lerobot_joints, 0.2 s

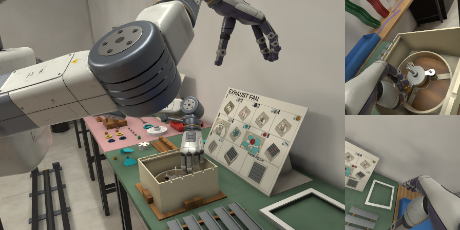R joints 101 29 -66 86 -114 99 -129, 623 -123 1260, 0 0 -100, 100 0 0, 96, tips 15 -12 123, 21 106 124, 4 106 125, -13 107 122, -28 104 102. L joints 51 34 -56 78 95 -82 -77, 528 131 862, -1 -4 -100, 33 94 -4, 6, tips 10 -34 123, 24 -60 127, 6 -51 123, -10 -43 56, -22 -42 51. Torso joints 728. Base. Camera 353 -763 1346, 14 95 -29, 98 -17 -8
{"right_j1.pos": 100.7, "right_j2.pos": 28.7, "right_j3.pos": -65.6, "right_j4.pos": 86.1, "right_j5.pos": -113.8, "right_j6.pos": 98.6, "right_j7.pos": -129.3, "right_grip.pos": 100, "right_thumb_x.pos": 15.0, "right_thumb_y.pos": -12.0, "right_thumb_z.pos": 123.1, "right_index_x.pos": 21.1, "right_index_y.pos": 105.6, "right_index_z.pos": 124.2, "right_middle_x.pos": 4.0, "right_middle_y.pos": 106.2, "right_middle_z.pos": 125.3, "right_ring_x.pos": -12.5, "right_ring_y.pos": 106.7, "right_ring_z.pos": 121.6, "right_little_x.pos": -28.1, "right_little_y.pos": 104.4, "right_little_z.pos": 102.2, "left_j1.pos": 51.0, "left_j2.pos": 33.6, "left_j3.pos": -56.2, "left_j4.pos": 78.2, "left_j5.pos": 95.3, "left_j6.pos": -81.7, "left_j7.pos": -77.4, "left_grip.pos": 7, "left_thumb_x.pos": 9.8, "left_thumb_y.pos": -34.0, "left_thumb_z.pos": 122.7, "left_index_x.pos": 24.3, "left_index_y.pos": -59.5, "left_index_z.pos": 126.6, "left_middle_x.pos": 5.8, "left_middle_y.pos": -51.2, "left_middle_z.pos": 122.7, "left_ring_x.pos": -10.1, "left_ring_y.pos": -43.2, "left_ring_z.pos": 55.8, "left_little_x.pos": -21.9, "left_little_y.pos": -41.9, "left_little_z.pos": 51.0, "t1.pos": 728.2, "forward.pos": 0.0, "left.pos": 0.0, "turn_left.pos": 0.0}

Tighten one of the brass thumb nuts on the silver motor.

{"right_j1.pos": 100.7, "right_j2.pos": 28.7, "right_j3.pos": -65.6, "right_j4.pos": 86.3, "right_j5.pos": -113.8, "right_j6.pos": 98.7, "right_j7.pos": -129.2, "right_grip.pos": 100, "right_thumb_x.pos": 14.9, "right_thumb_y.pos": -11.9, "right_thumb_z.pos": 123.1, "right_index_x.pos": 21.1, "right_index_y.pos": 105.6, "right_index_z.pos": 124.3, "right_middle_x.pos": 3.9, "right_middle_y.pos": 106.2, "right_middle_z.pos": 125.3, "right_ring_x.pos": -12.6, "right_ring_y.pos": 106.7, "right_ring_z.pos": 121.6, "right_little_x.pos": -28.2, "right_little_y.pos": 104.3, "right_little_z.pos": 102.2, "left_j1.pos": 44.0, "left_j2.pos": 41.0, "left_j3.pos": -53.7, "left_j4.pos": 93.0, "left_j5.pos": 84.0, "left_j6.pos": -64.3, "left_j7.pos": -50.3, "left_grip.pos": 23, "left_thumb_x.pos": 12.3, "left_thumb_y.pos": -25.9, "left_thumb_z.pos": 123.2, "left_index_x.pos": 23.7, "left_index_y.pos": -68.7, "left_index_z.pos": 125.6, "left_middle_x.pos": 6.3, "left_middle_y.pos": -62.3, "left_middle_z.pos": 123.7, "left_ring_x.pos": -10.1, "left_ring_y.pos": -41.7, "left_ring_z.pos": 58.3, "left_little_x.pos": -21.4, "left_little_y.pos": -40.9, "left_little_z.pos": 53.0, "t1.pos": 728.1, "forward.pos": 0.0, "left.pos": 0.0, "turn_left.pos": 0.0}
